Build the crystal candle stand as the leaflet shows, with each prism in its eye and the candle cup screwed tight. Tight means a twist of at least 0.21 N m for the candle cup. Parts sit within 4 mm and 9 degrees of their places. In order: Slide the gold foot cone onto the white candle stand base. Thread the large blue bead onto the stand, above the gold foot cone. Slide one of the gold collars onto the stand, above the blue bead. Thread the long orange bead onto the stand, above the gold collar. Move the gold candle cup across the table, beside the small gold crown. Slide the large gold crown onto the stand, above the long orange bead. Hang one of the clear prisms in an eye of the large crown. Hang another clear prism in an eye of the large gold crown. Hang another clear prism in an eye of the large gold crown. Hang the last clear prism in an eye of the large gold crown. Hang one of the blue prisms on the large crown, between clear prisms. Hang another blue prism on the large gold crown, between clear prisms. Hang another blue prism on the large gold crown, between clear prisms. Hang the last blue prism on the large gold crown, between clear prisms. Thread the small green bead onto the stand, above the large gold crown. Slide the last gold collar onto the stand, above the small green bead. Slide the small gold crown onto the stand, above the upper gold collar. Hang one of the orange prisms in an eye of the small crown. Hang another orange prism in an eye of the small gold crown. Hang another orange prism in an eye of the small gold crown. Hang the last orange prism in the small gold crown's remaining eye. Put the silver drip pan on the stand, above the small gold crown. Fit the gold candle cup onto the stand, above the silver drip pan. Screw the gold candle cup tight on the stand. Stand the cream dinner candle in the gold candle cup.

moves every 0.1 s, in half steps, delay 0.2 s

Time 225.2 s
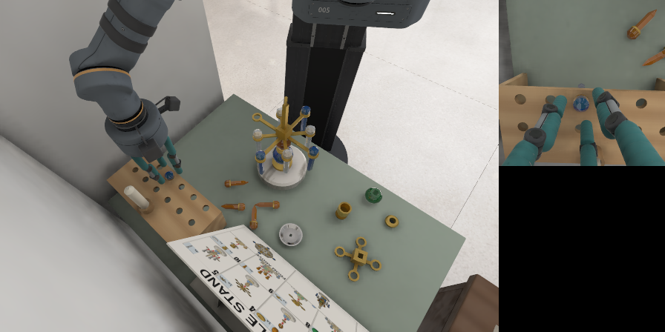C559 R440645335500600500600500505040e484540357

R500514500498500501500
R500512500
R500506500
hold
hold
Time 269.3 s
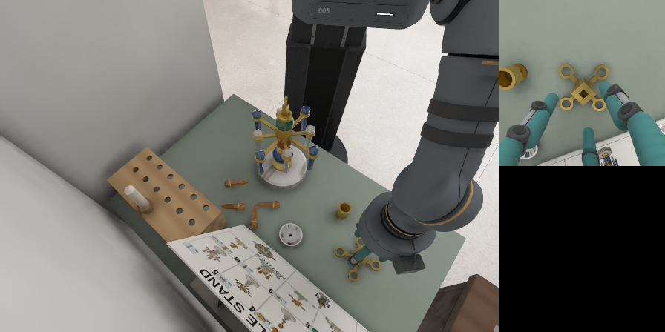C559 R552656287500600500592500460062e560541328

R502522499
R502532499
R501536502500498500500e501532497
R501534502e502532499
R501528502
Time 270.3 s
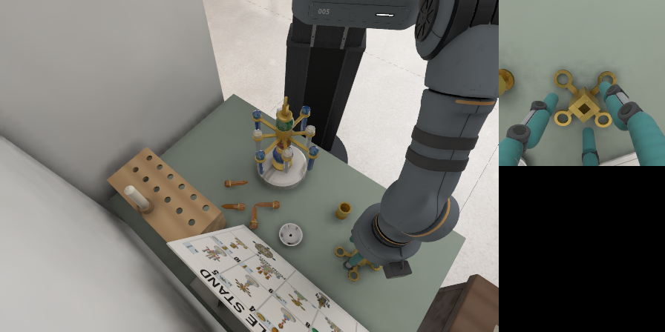C559 R552669287500600500592500461062e559552327

hold
hold
hold
R502500499500500500466
hold
R500500500
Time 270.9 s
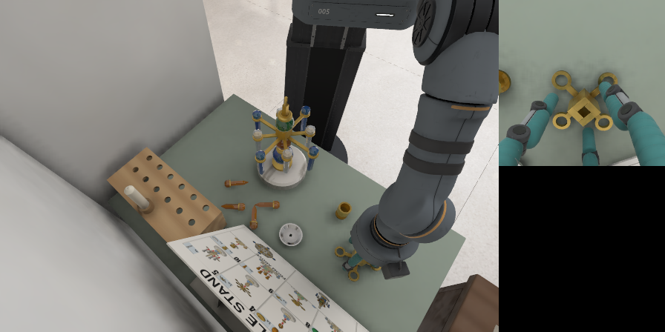C559 R552670287500600500592500461062e559553326

hold
hold
hold
hold
hold
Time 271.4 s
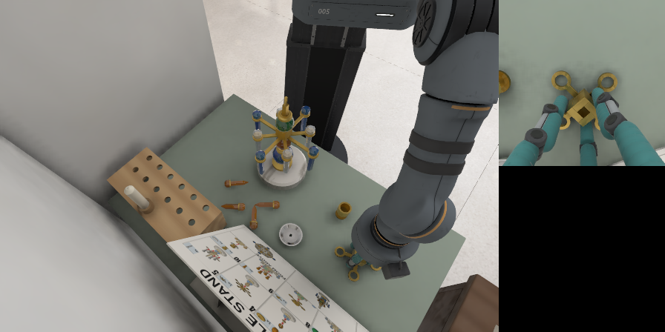C559 R552670287500600500592500461034e559553326

R500500500500500500494
hold
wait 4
R500488500
R500474500
R500450500
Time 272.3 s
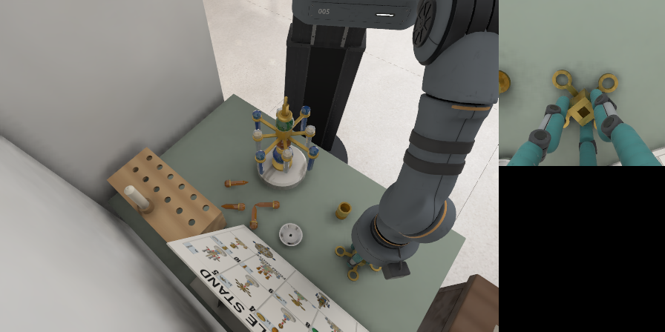C559 R552670287500600500592500461033e559553327

R501430502
R499418503
R500416507
R495412515502504499500
R490408527502506499500
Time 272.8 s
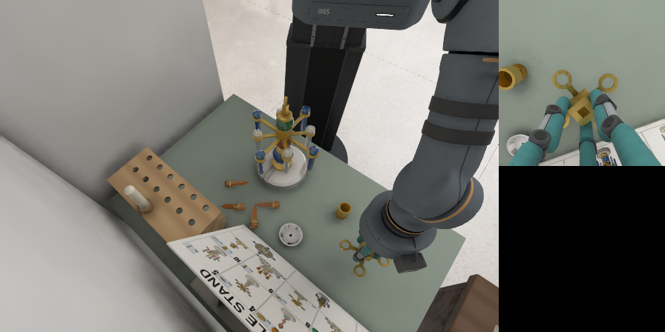C559 R552652287500600499592500461033e560538330

R482408541503508501500
R475414552503508501500
R471420557503510501500
R472422558502512499500
R471424561502512499500
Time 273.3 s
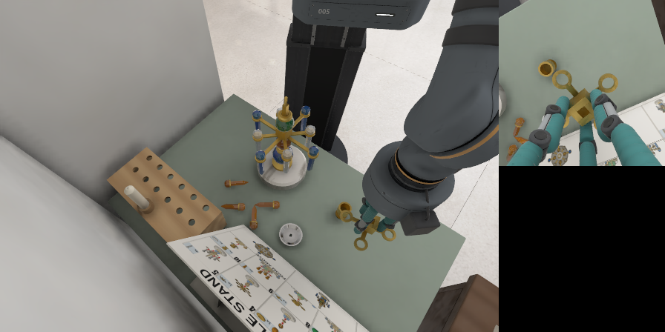C559 R547628298500600499589500455032e559517343

R472424563503512501500e500448563
R472424563503512501500
R472422563503512501500
R469424562503512501500
R466428564504512500500
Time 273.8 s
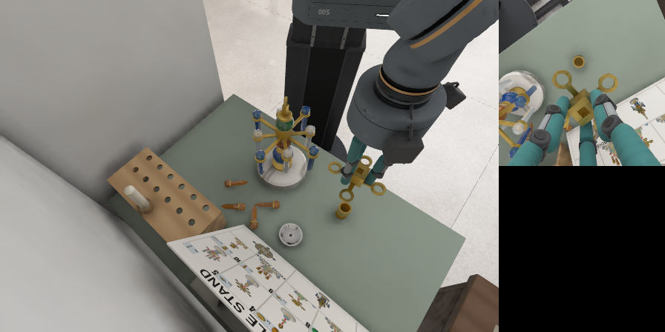C559 R540608314500600499584499445033e559502361

R459438568503510498500
R452448572502510499500
R444468575502508499500
R439484573503506501500
R437496570503504501500
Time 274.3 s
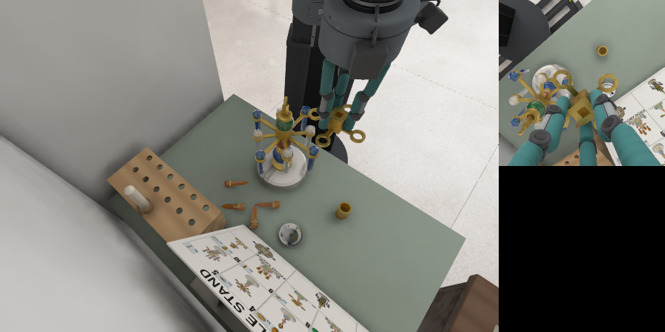C559 R528593333500600499578499438032e558492376

R438504564503504501500
R446510555
R460512542
R472512528
R482510517
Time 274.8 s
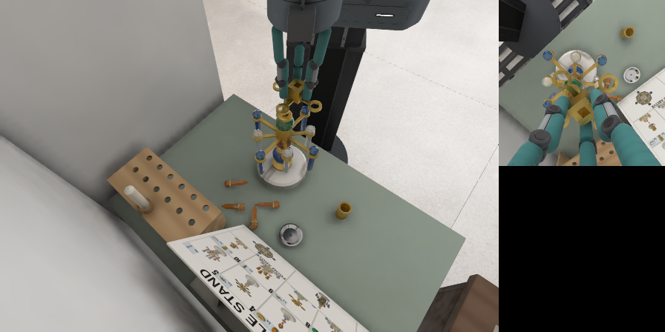C559 R514594349501600500577499436032e553491381

R491504508
hold
hold
R500500500
hold
R501504502
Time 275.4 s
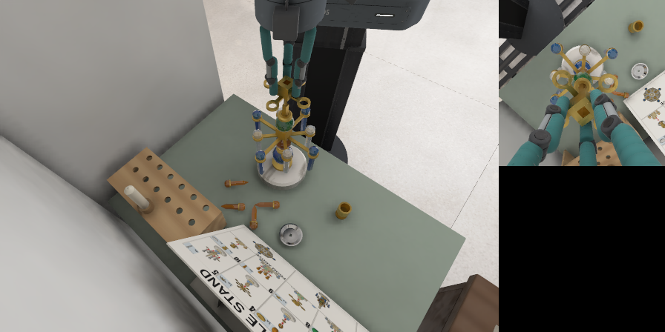C559 R511596351500600500577500436032e551491381

R501508502500502500500
R501510502
R500510500
R500510500
R500512500
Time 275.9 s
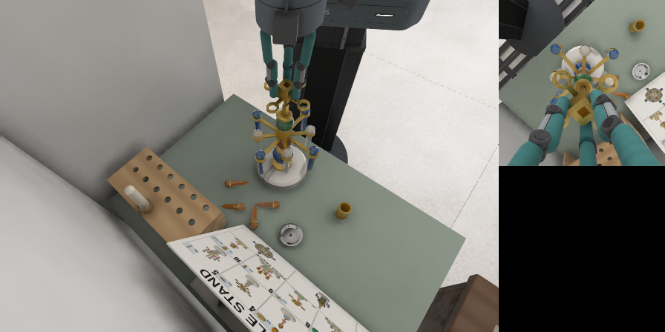C559 R511598351500600500576500435032e550491381

R500512500
R500512500
R500510500
R500508500
R500504500
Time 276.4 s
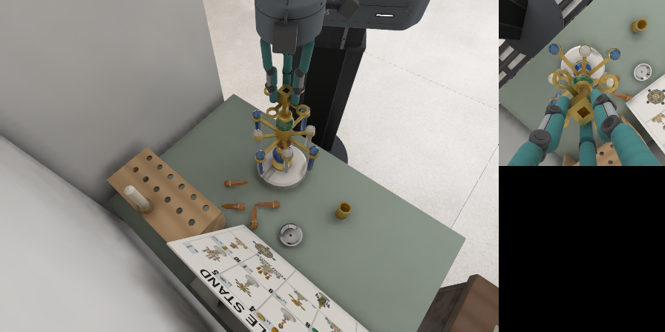C559 R511601351500600500576500435032e549492379

hold
hold
R501502502
R501504502
R500506500
R500506500
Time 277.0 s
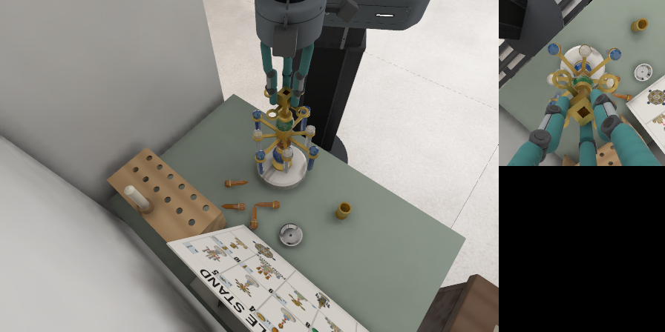C559 R511603351500600500576500435032e548493379

R500508500
R500506500
hold
hold
hold
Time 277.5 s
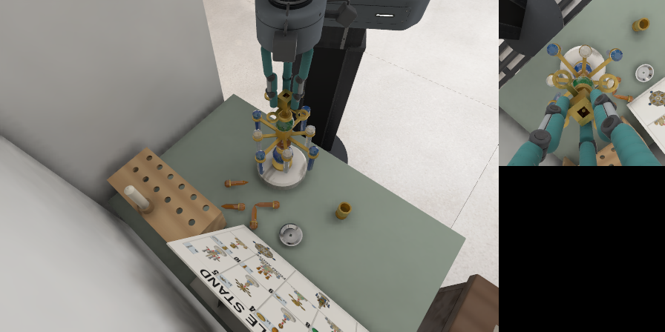C559 R511605351500600500576500435032e547493378

R498506501
R498514501
R500518500
R500518500
R501514502
R500512500
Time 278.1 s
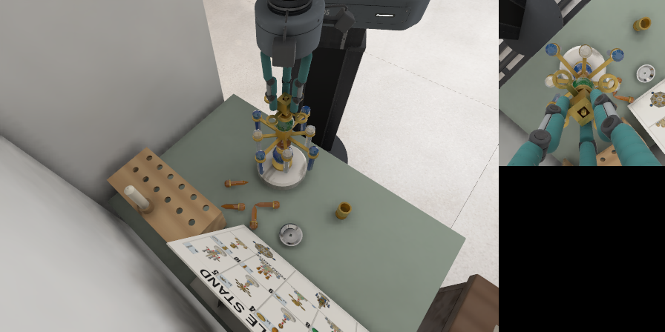C559 R511608351500600500576500435032e546494377

R500510500
R500508500
hold
hold
hold
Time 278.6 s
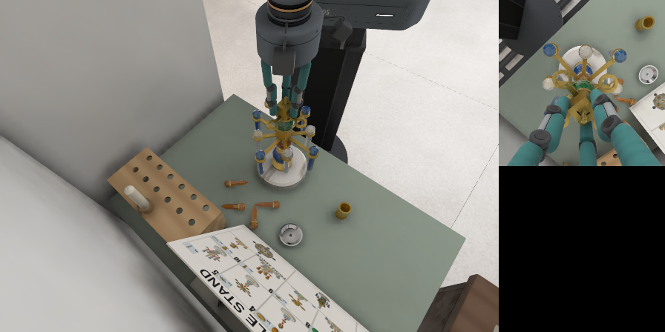C559 R511611351500600500576500435032e544495376

R500502500
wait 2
R500504500500500500508
hold
R500504500500500500515
hold
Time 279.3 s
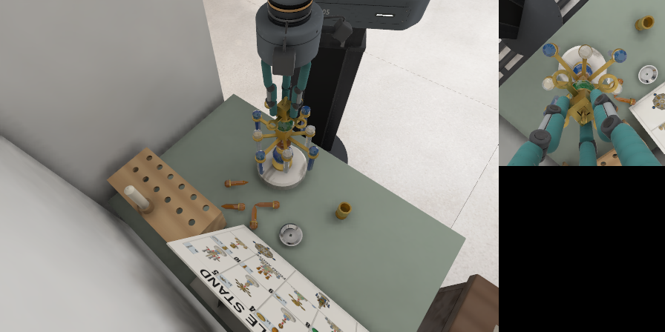C559 R511611351500600500576500435033e544495376

R500502500500500500515
hold
R501498502
R500486500
R500474500
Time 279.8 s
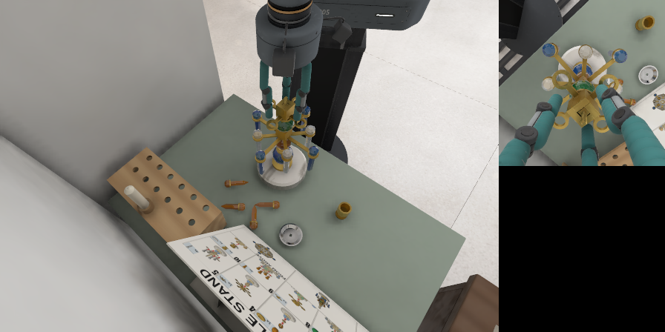C559 R511611351500600500576500435051e544495376

R500460500
R500452500
R500448500
R500450500
R500460500
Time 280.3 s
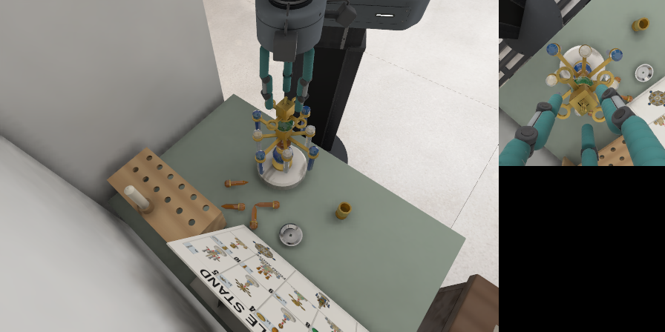C559 R511602351500600500576500435051e549492380

R500472500
R500486500
hold
hold
R505500488501502502500
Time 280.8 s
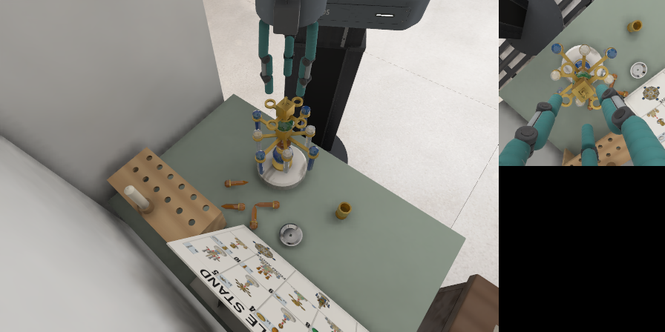C559 R511594351500600500576500435051e552490382

R513500474500504504500
R524502454499506510500
R531504435499510514500
R538502419498512517500
R541504411498512520500
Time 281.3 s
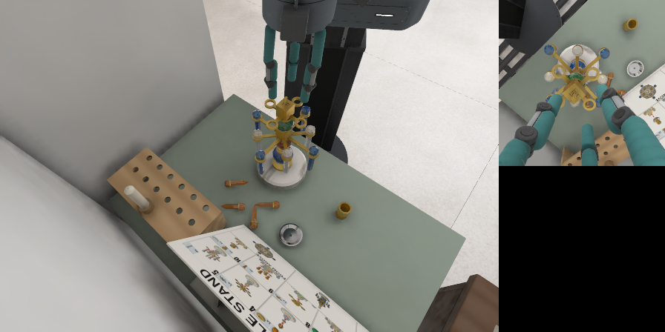C559 R515594344495600500574504433051e555491379

R540506409498512520500
R539514412499514522490e535532449
R529536423498516524500e534544440
R516562437496518525500
R498584462496516525500
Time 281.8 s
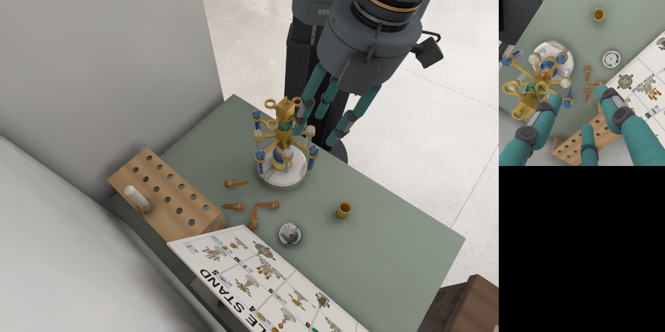C559 R525597321476597502563517424050e563499365

R484596484495514524500
R477598497496514521500
R474596504496514521500
R473596505498512520500
R472598507498512517500
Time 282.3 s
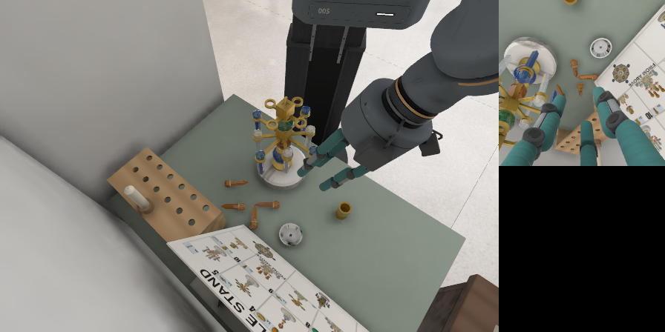C559 R523620314457590506546528416041e566516350

R471592510497510515500
R474586515498506513500
R476578519498504508500
R477570520
R475564521499502503500
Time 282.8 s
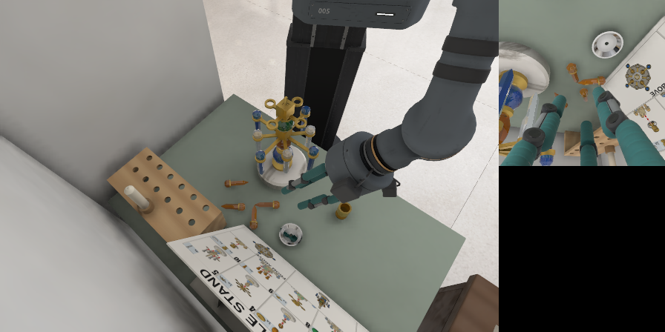C559 R517645316445583510534533412041e566538343

R479560519
R485548514
R492532510498500501500
R496514505
hold
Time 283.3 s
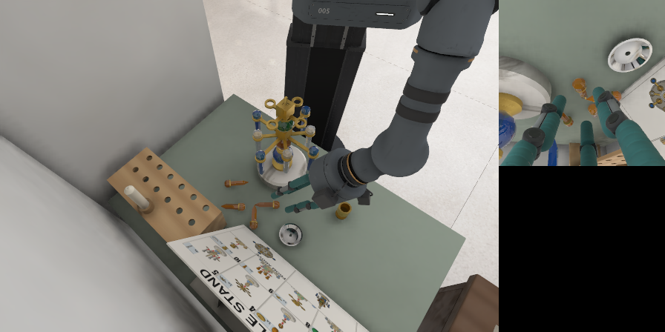C559 R512660320444582510532533411041e562550342

hold
hold
R494508501
R488516503
R481524504500498500500
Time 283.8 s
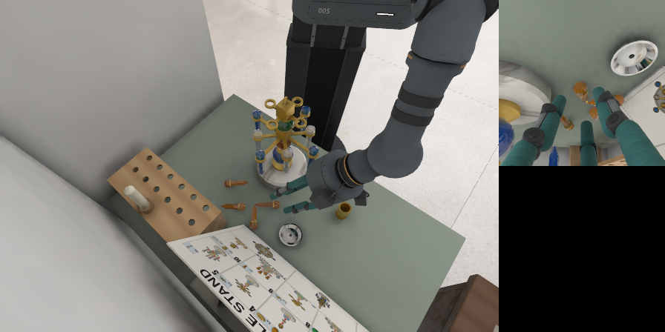C559 R511662320444582510532533411041e562551342

R480528505
R481526504500498500500
R485522502
R489516502500498500500
R492512502
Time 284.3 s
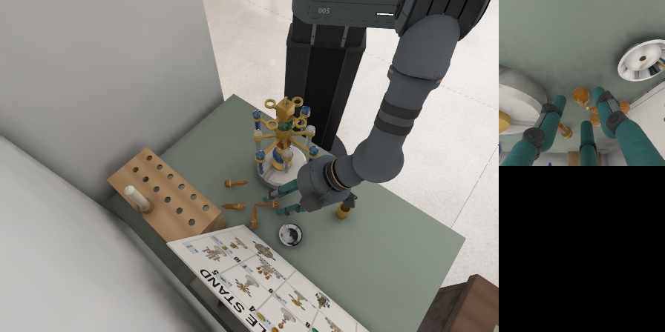C559 R506668321443582509533533412041e558557342

R496506500
R499502498500500500489
R499502498
R498504501
R497504502
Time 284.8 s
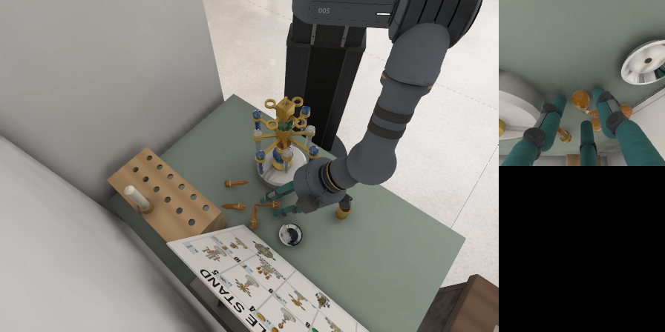C559 R505670321443582509533533412035e557558342

hold
R498502501
hold
hold
R500502500500500500493
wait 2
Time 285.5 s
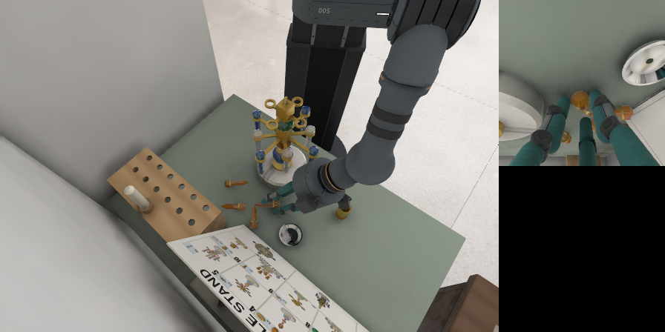C559 R505670321443582509534533412030e557559342

hold
hold
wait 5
R500494500
R502486499
R506478499
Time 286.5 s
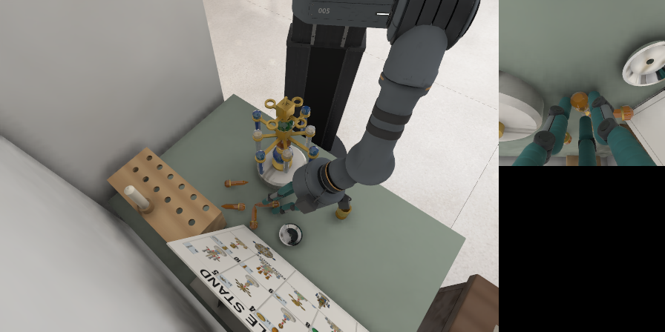C559 R505671322443582509534533412026e557558342

R510472497
R513464495
R518462494
R518470494
R512480497
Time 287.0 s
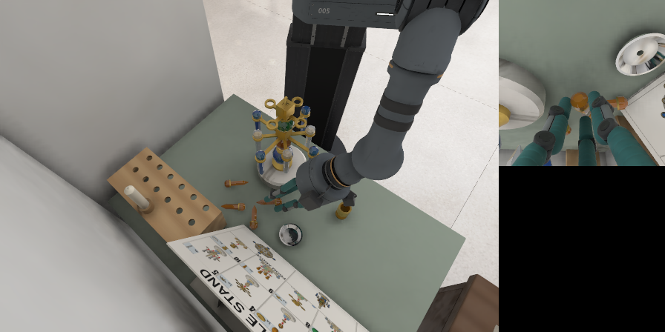C559 R507663321443582509534533412026e560551343

R505490497
R502498499
hold
hold
R501488497
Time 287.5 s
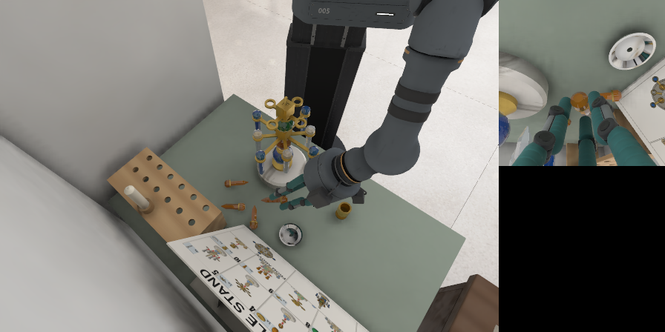C559 R509660320443582509534533412026e561549343

R505474492
R513454487
R518436483
R522422478
R521414476
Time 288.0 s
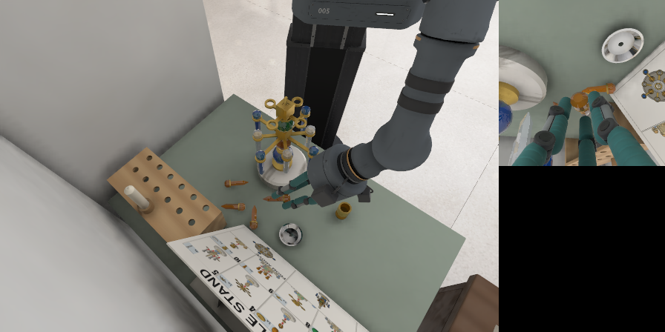C559 R512650317443582509534533412026e563541343

R516410479501500495500
R507406484501502490500
R491404493499502482500e477422525
R479406501498502473500e460420535
R469406507500502468500
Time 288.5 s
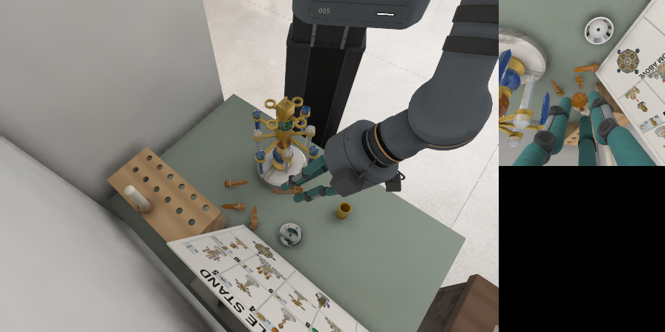C559 R515626313449586508536530412026e564521348

R463414512499502463500
R465426519498500462500
R468440524497500463500
R473452532497502463500
R476464538498502462500
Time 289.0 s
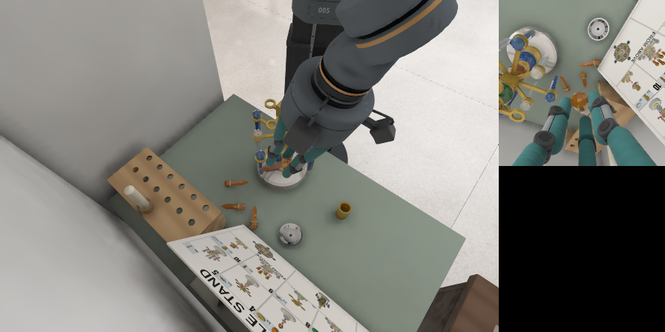C559 R507604317479598506543515411026e549504357

R478474541498500462500
R480482542498500462500
R483488547498502462500
R485492549498502462500
R483496550498502462500
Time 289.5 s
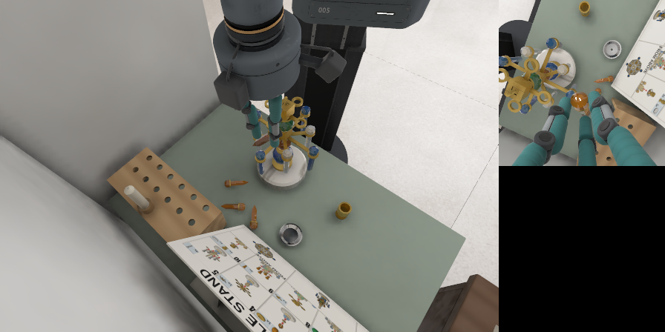C559 R501597328513599504544498410026e531500362

R483496550497502463500
R486496550497502463500
R486494550498500462500
R486494550498500462500
R487496549498500462500
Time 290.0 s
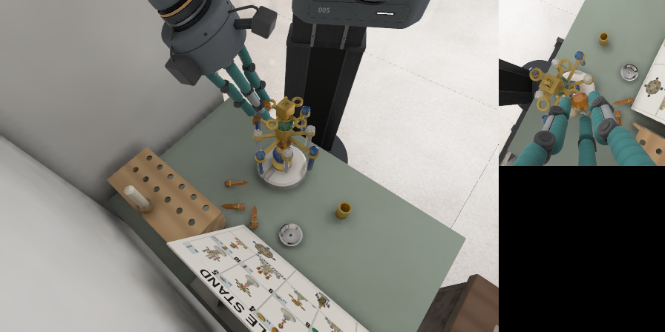C559 R497595341546589501540480410026e509504366

R494502550498500464500
R505506548498502469500
R520512542499502475500
R526516536499500482500
R525516527499500487500
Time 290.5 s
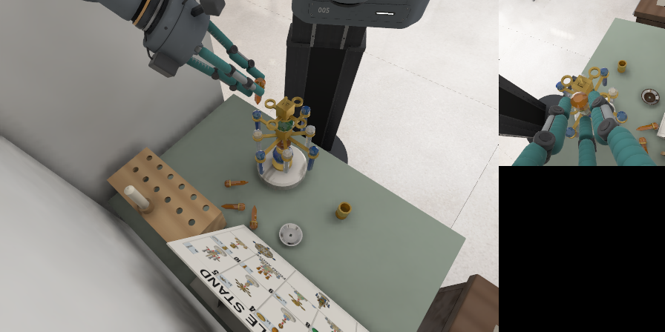C559 R497596354571571499531467411026e491510371

R518512519499500491500
R509506511
hold
hold
hold
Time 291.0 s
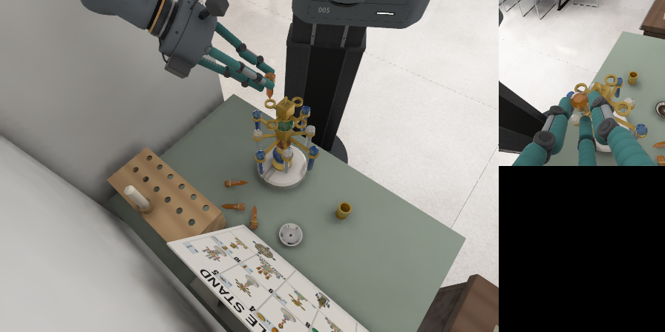C559 R501599358575566498528464411026e488512373

R500506500
R500512500
R500516500e496518498
R499516498
R500516500500500500500
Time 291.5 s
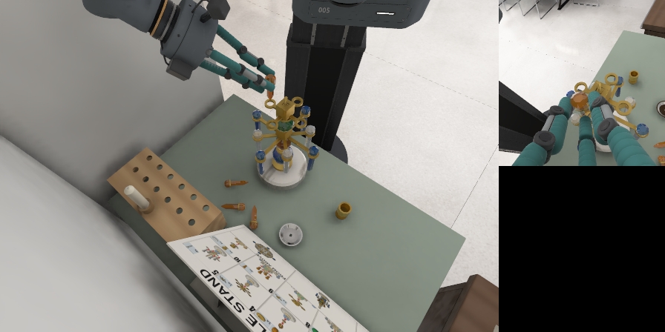C559 R501601358575566498529465411026e488514373

R500518500
R500518500
R500516500
R500518500
R500516500
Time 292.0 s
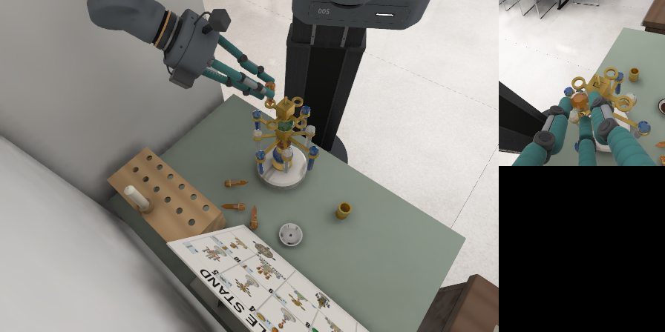C559 R501606358576565498529465411026e487517372

R500514500
R500514500
hold
hold
hold
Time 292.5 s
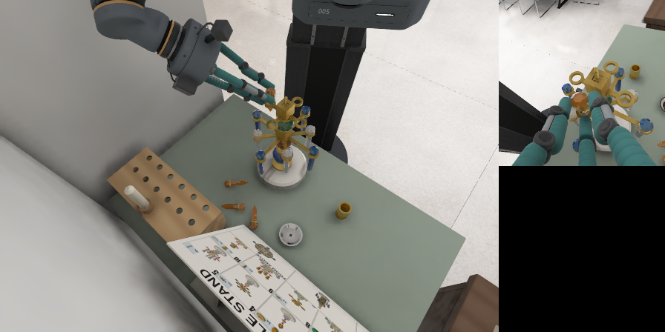C559 R502609358576565498528465411026e485519372

hold
R500500500500500500511
hold
hold
hold
hold
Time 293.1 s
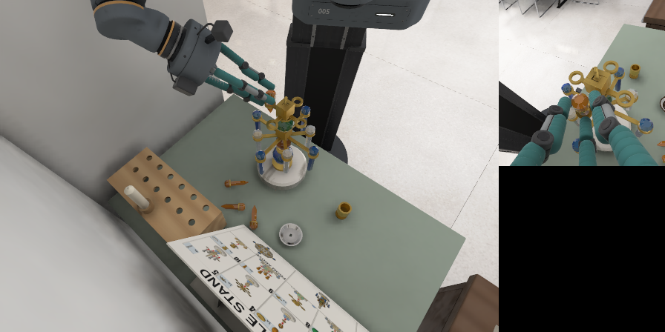C559 R501609358576566498529465411035e485519372

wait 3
R497498499
R493492500
R486482499
R478474499
R473470502
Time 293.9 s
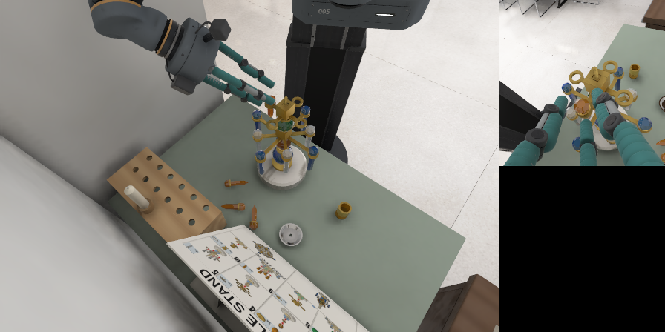C559 R500607358575566498529465411037e485518372

R472470503
R476474503
R484480500
R491488501
hold
